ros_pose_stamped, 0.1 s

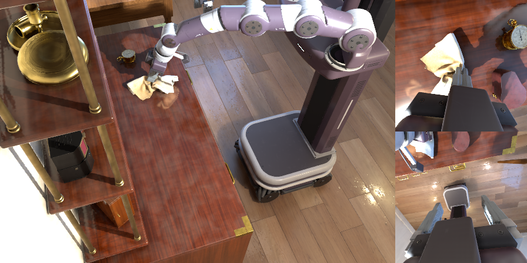R 447 -147 1065, 0 0 -100, 0 -100 0, 94. L 669 -69 882, 35 -15 -92, -37 -93 2, 4. Camera 822 935 1926, -19 -56 -81, -95 31 1
right_pose: {position: {x: 0.4471, y: -0.1466, z: 1.0646}, orientation: {x: 1.000, y: 0.000, z: -0.001, w: 0.000}}
right_gripper: {position: 0.0940}
left_pose: {position: {x: 0.6695, y: -0.0691, z: 0.8824}, orientation: {x: 0.963, y: -0.184, z: 0.189, w: 0.044}}
left_gripper: {position: 0.0037}

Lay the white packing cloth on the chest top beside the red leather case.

right_pose: {position: {x: 0.4472, y: -0.1464, z: 1.0645}, orientation: {x: 1.000, y: 0.000, z: 0.000, w: 0.000}}
left_pose: {position: {x: 0.6695, y: -0.0691, z: 0.8822}, orientation: {x: 0.963, y: -0.185, z: 0.189, w: 0.044}}
left_gripper: {position: 0.0008}
